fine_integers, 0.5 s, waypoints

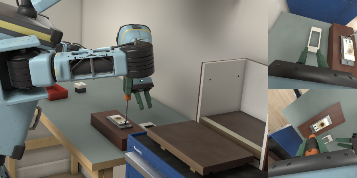R 428 -52 208, 0 0 -100, 11 99 0, 33. L 559 79 87, 12 -63 -77, -98 -18 0, 30. Base. Camera -88 -1563 728, 32 90 -31, 95 -32 5
42831,-5157,20816,-1725,-31360,40,3271,55935,7897,8657,20005,-16651,7296,2992,0,0,0

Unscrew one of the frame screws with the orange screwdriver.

43022,-4991,20824,-18960,-25027,22,0,55928,7864,8571,20007,-16646,7279,2992,0,-2,0
